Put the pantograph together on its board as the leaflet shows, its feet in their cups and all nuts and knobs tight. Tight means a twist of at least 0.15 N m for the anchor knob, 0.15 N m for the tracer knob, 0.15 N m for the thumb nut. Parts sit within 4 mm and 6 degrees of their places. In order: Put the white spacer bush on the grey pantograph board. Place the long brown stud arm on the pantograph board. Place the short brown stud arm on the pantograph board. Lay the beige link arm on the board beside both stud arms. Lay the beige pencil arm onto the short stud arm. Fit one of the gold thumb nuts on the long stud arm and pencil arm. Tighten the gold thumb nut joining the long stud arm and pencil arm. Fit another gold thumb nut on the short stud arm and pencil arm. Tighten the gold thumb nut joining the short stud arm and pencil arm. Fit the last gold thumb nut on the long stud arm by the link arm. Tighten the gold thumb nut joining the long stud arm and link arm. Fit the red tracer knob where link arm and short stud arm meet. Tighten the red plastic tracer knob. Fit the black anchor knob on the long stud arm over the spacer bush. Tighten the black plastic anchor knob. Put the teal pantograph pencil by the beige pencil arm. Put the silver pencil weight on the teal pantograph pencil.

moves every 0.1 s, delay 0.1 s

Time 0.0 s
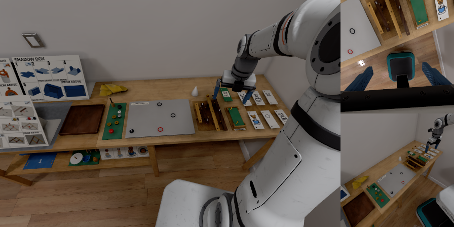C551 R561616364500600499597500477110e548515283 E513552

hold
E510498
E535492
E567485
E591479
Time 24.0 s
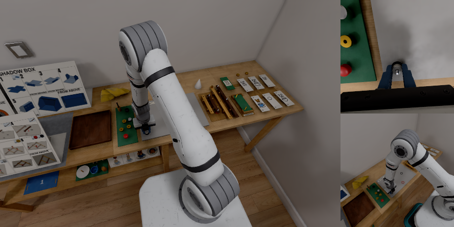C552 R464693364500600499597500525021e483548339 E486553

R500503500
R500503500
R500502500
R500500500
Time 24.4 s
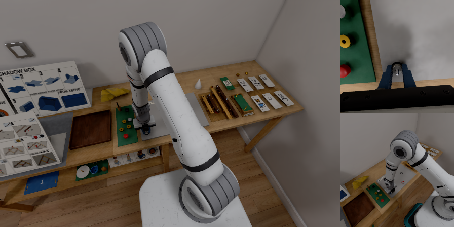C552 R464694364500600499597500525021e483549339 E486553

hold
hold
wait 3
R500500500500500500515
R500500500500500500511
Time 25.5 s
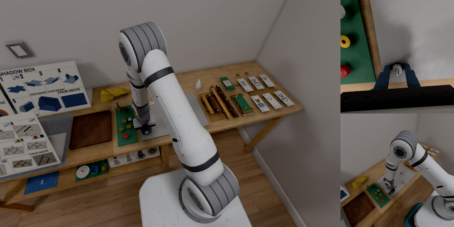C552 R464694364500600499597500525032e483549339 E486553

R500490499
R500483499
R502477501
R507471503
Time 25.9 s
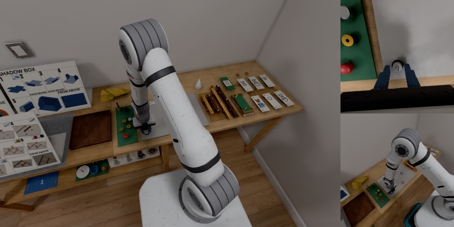C552 R464690363500600499597500525032e484546337 E486553

R514470505
R523475507
R530482509
R534485511
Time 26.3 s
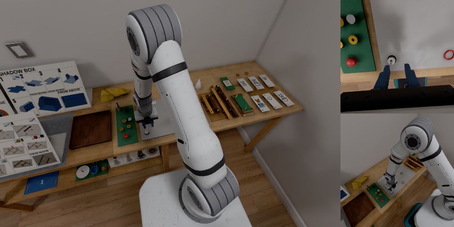C552 R470678366500600499597500525032e492537332 E486553

R534485511
R534484511
R534484511500501499500
R534485512
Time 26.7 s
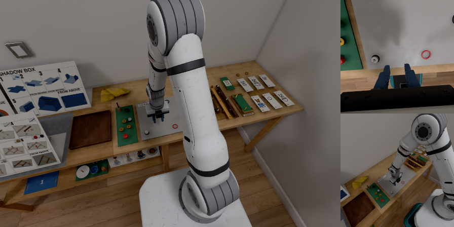C552 R484671370500600499597500525032e503532331 E486553

R534486511
R534485511
R534485511
R533486511
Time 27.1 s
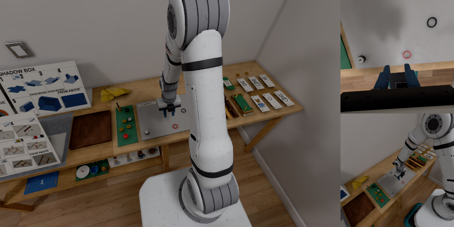C552 R499665375500600499597500525032e513529329 E486553

R531487510
R526489509
R520491507
R513494505
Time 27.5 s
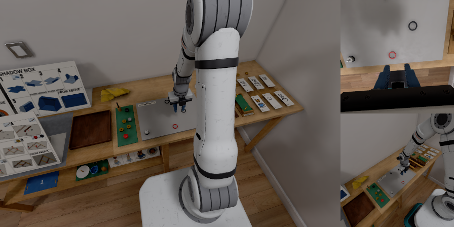C552 R512659380500600499597500525032e520526327 E486553

R508497503
hold
R501499500
R500499500501500500500
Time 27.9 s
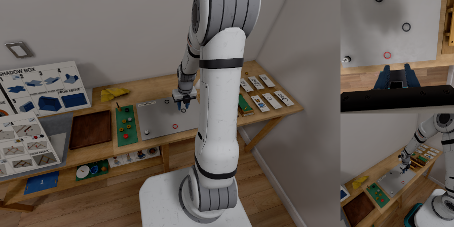C552 R516658381501600499597500525032e522526327 E486553

hold
hold
R503500501
R508500503
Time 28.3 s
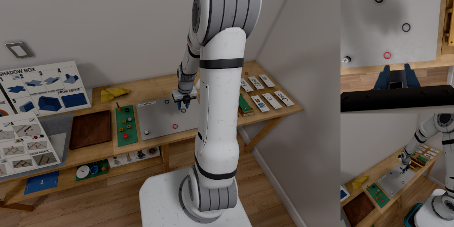C552 R516658381501600500597500525032e522526327 E486553

R515500505
R521500508
R528500510
R533501512
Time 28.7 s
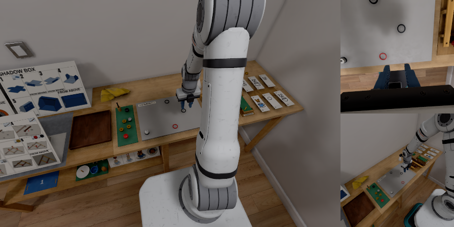C552 R522658383500600500597500525032e525526328 E486553

R536501514
R537500514
R537500513
R537500513
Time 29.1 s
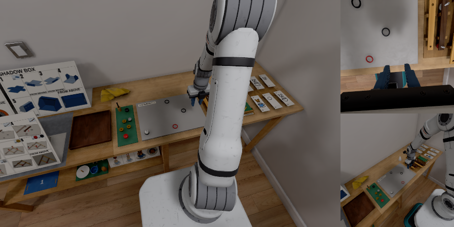C552 R536658389500600500597500525032e533528331 E486553

R537500514
R537500514
R537499514
R536499513
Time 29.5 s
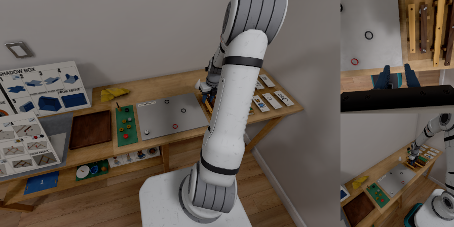C552 R552658395500600500597500525032e540532334 E486553

R536499514
R536500514
R536500513
R535501512
